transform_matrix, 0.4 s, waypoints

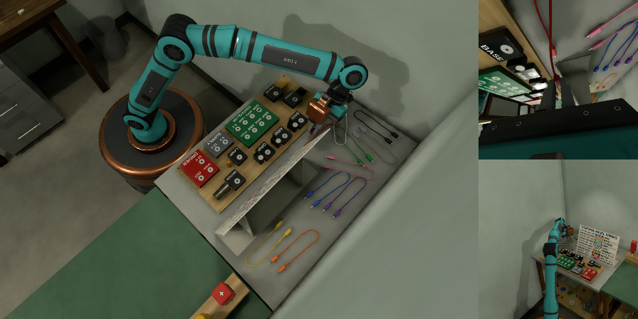R 711 488 100, 9 -57 -81, 99 17 -1, 11. Camera 1059 23 1019, -39 18 -90, 55 84 -7
matrix: -0.139 0.986 0.093 0.711 0.802 0.168 -0.574 0.488 -0.581 -0.005 -0.814 0.100; gripper: 0.011

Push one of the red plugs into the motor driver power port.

matrix: -0.174 0.983 0.063 0.675 0.914 0.185 -0.361 0.485 -0.366 -0.005 -0.931 0.155; gripper: 0.000
